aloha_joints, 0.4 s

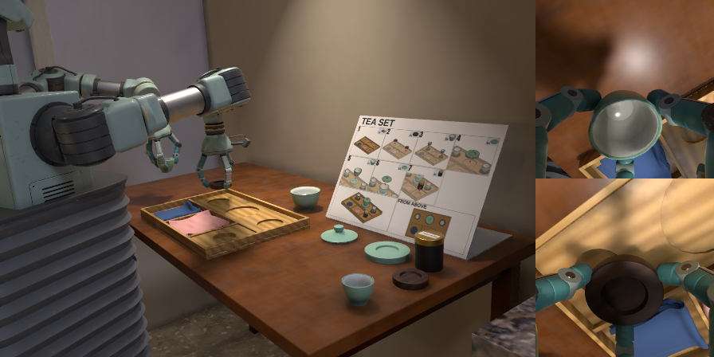R joints 100 16 -109 72 -104 93 22, 589 -90 84, 0 0 -100, -100 -5 0, 63, tips 0 -39 146, 34 19 146, -34 20 146. L joints 106 26 -111 84 -103 83 7, 600 137 129, 16 -7 -99, 90 -40 17, 47, tips 0 30 146, 27 -16 146, -29 -16 147. Torso joints 301. Base. Camera -536 -987 442, 82 52 -24, 52 -85 -7
[1.854, 0.462, -1.929, 1.463, -1.805, 1.453, 0.117, 0.33, 0.000, 0.030, 0.146, 0.027, -0.016, 0.146, -0.029, -0.016, 0.147, 1.738, 0.278, -1.900, 1.255, -1.815, 1.623, 0.390, 0.44, 0.000, -0.039, 0.146, 0.034, 0.019, 0.146, -0.034, 0.020, 0.146, 0.301, 0.000, 0.000, 0.000]

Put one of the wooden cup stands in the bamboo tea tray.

[1.854, 0.463, -1.928, 1.465, -1.805, 1.453, 0.118, 0.23, -0.001, 0.023, 0.144, 0.019, -0.012, 0.143, -0.020, -0.009, 0.144, 1.703, 0.168, -1.901, 1.088, -1.798, 1.625, 0.288, 0.34, 0.000, -0.032, 0.145, 0.025, 0.013, 0.144, -0.025, 0.015, 0.145, 0.301, 0.000, 0.000, 0.000]
